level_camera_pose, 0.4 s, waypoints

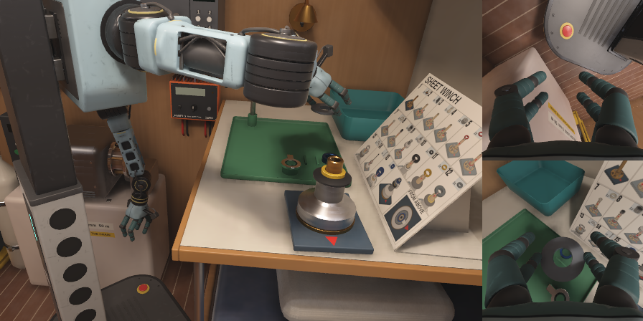R 243 289 894, 60 65 47, 61 0 -79, 80, tips 19 -48 131, 19 48 131, -19 41 132, -19 -41 132. L -359 895 1061, -17 98 -11, -47 -17 -87, 46, tips 19 31 131, 19 -31 131, -19 -31 131, -19 31 131. Base. Camera 1358, 2 47 88, 100 -5 0
R561572474560565547561500421080t500500500i500500500m500500500r500500500 L410724515483598489453483413046t500500500i500500500m500500500r500500500 B500500500

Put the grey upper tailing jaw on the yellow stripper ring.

R556569441546565561580500440080m500482499r500517499 L410724515483598489453483413047i500500501m500500501r500500501
